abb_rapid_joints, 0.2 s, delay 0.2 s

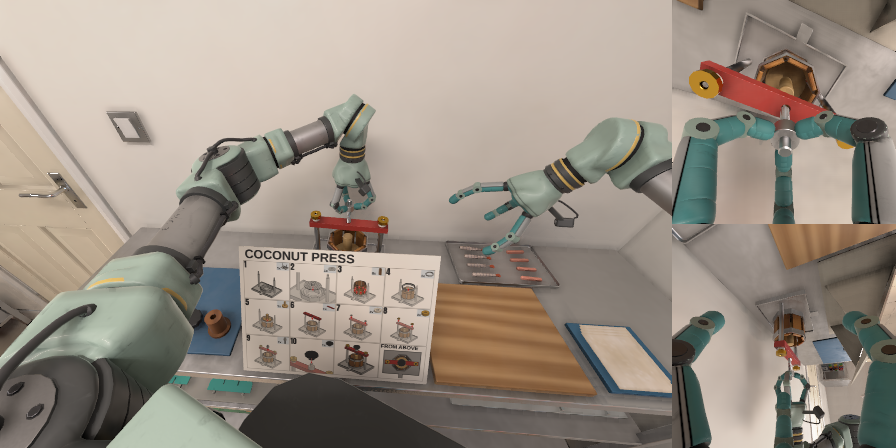R joints 89 23 -74 61 -101 99 38, 630 -64 284, 0 56 -83, -86 42 28, 130, tips 0 -73 147, 63 36 147, -63 36 147. L joints 89 32 -76 70 -142 126 155, 611 242 234, 2 1 -100, -95 31 -1, 22, tips 0 20 131, 16 -9 131, -16 -9 132. Torso joints 445. Base. Head 26 40. Camera 105 38 640, 68 33 -65, 44 -90 0
T_ROB_R: MoveAbsJ [89.4,23.3,-74.3,61.0,-101.4,98.6,37.8], vmax, fine, tool0;
T_ROB_R: g_MoveTo 129.6;
T_ROB_R: Set_thumb [0.0,-73.0,146.7];
T_ROB_R: Set_index [62.7,36.3,147.1];
T_ROB_R: Set_middle [-63.3,36.3,146.9];
T_ROB_L: MoveAbsJ [88.8,31.6,-76.4,70.5,-141.5,126.4,155.1], vmax, fine, tool0;
T_ROB_L: g_MoveTo 21.9;
T_ROB_L: Set_thumb [0.0,20.1,131.3];
T_ROB_L: Set_index [16.0,-9.1,131.2];
T_ROB_L: Set_middle [-15.7,-9.5,131.5];
Set_torso [444.8];
Set_base [0.0,0.0,0.0];
Set_head [25.8,40.1];

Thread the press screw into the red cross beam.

T_ROB_R: g_MoveTo 129.3;
T_ROB_R: Set_thumb [0.0,-73.3,146.0];
T_ROB_R: Set_index [62.5,36.5,146.7];
T_ROB_R: Set_middle [-62.7,36.6,146.8];
T_ROB_L: MoveAbsJ [87.3,31.7,-76.0,70.7,-141.8,125.2,155.8], vmax, fine, tool0;
T_ROB_L: g_MoveTo 7.4;
T_ROB_L: Set_thumb [0.0,12.6,127.2];
T_ROB_L: Set_index [6.7,-2.4,124.2];
T_ROB_L: Set_middle [-5.0,-4.1,124.5];
Set_base [-0.1,0.1,0.0];
